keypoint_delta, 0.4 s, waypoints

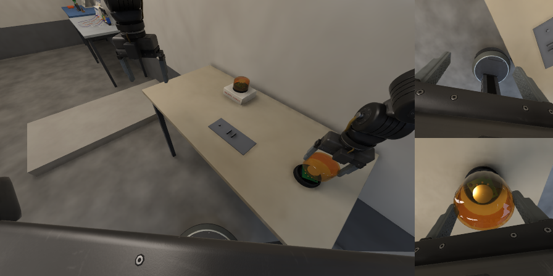R 403 431 232, 0 100 0, 80 0 -61, 95. L -202 239 461, 0 100 0, 100 0 -7, 110. Camera 535, 0 78 63, 100 0 0

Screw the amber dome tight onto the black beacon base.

R500508500508500495492500507 L500500500501500500501500499
